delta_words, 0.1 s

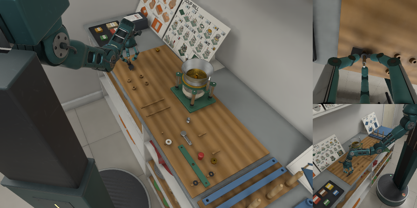R -153 790 1031, 0 100 1, 24 0 -97, 33, tips 0 -24 153, 21 12 153, -22 13 153. Base. Camera 864, 0 76 65, 100 0 0

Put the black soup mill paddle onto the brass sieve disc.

R down 7 tipaway 0 close 1t500500500i500501500m500500500 B500500500
